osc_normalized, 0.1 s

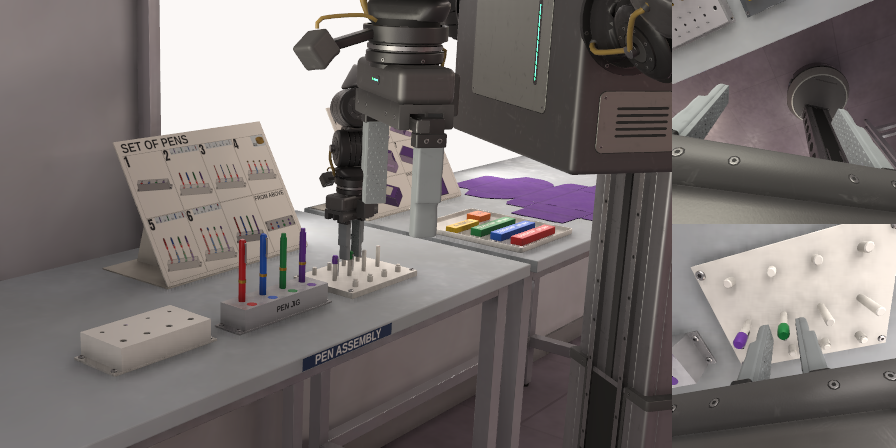R 135 -627 921, 0 0 -100, -83 -55 0, 25. L 434 414 1271, 0 0 -100, 0 -100 0, 110. Base. Camera 730 1197 1465, -29 -93 -25, -96 29 3

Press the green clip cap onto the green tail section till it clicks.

[0.000, 0.000, 0.000, 0.000, 0.000, 0.000, 0.99, 0.000, 0.000, 0.000, 0.000, 0.000, 0.000, -1.00, 0.000, 0.000, 0.000]
